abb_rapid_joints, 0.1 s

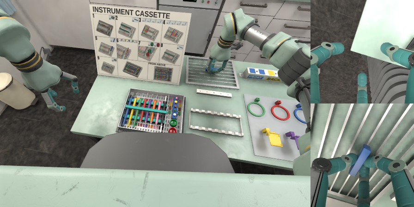R joints 77 31 -83 60 -132 102 6, 624 -271 21, 0 0 -100, -99 15 0, 7, tips 0 -18 146, 8 6 143, -3 6 145. L joints 106 71 -104 130 -119 105 -22, 357 330 143, -1 0 -100, 67 -74 0, 69, tips 0 43 147, 37 -21 147, -37 -21 147. Torso joints 421. Base. Head 2 59. Camera 94 3 556, 51 2 -86, 3 -100 0
T_ROB_R: MoveAbsJ [77.0,30.8,-82.8,59.6,-131.6,101.8,5.6], vmax, fine, tool0;
T_ROB_R: g_MoveTo 7.0;
T_ROB_R: Set_thumb [0.0,-17.7,146.0];
T_ROB_R: Set_index [7.9,6.1,142.9];
T_ROB_R: Set_middle [-2.9,6.1,145.0];
T_ROB_L: MoveAbsJ [105.6,70.8,-104.3,130.5,-119.0,105.4,-22.1], vmax, fine, tool0;
T_ROB_L: g_MoveTo 69.2;
T_ROB_L: Set_thumb [0.0,42.7,146.7];
T_ROB_L: Set_index [36.8,-21.3,146.6];
T_ROB_L: Set_middle [-37.0,-21.3,146.8];
Set_torso [420.7];
Set_base [0.0,0.0,0.0];
Set_head [1.8,58.9];

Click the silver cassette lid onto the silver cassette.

T_ROB_R: MoveAbsJ [77.6,31.1,-82.9,60.2,-131.6,102.4,5.6], vmax, fine, tool0;
T_ROB_R: g_MoveTo 11.3;
T_ROB_R: Set_thumb [0.0,5.0,132.9];
T_ROB_R: Set_index [-11.9,-6.9,127.9];
T_ROB_R: Set_middle [17.2,-13.8,125.0];
T_ROB_L: g_MoveTo 69.3;
T_ROB_L: Set_thumb [0.0,42.4,146.8];
T_ROB_L: Set_index [36.9,-21.2,146.7];
T_ROB_L: Set_middle [-36.6,-21.1,146.8];
Set_head [1.6,58.8];
